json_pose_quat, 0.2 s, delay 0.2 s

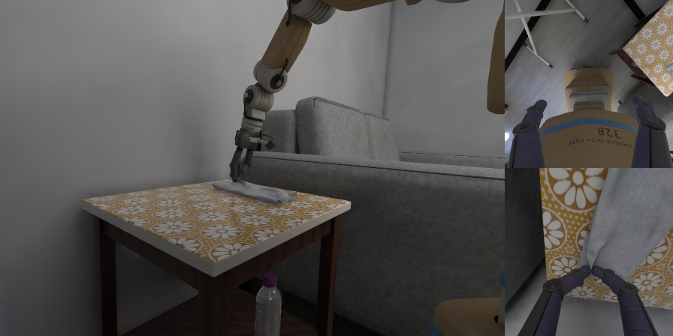R 353 -710 531, 21 -15 -97, 57 82 0, 0, tips 0 -5 147, 0 11 148. L 284 -10 919, 0 0 -100, 0 -100 0, 126, tips 0 75 146, 0 -74 147. Camera 386 98 650, -9 -99 -11, -100 9 3
{"right": {"position": [0.353, -0.710, 0.531], "rotation": [0.125, 0.299, 0.945, -0.040], "gripper": 0.000, "thumb": [0.000, -0.005, 0.147], "index": [0.000, 0.011, 0.148]}, "left": {"position": [0.284, -0.010, 0.919], "rotation": [0.000, -1.000, 0.000, 0.002], "gripper": 0.126, "thumb": [0.000, 0.075, 0.146], "index": [0.000, -0.074, 0.147]}}

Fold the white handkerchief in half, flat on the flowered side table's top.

{"right": {"position": [0.355, -0.713, 0.531], "rotation": [0.125, 0.246, 0.961, -0.032], "thumb": [0.000, 0.003, 0.144], "index": [0.000, 0.001, 0.144]}}
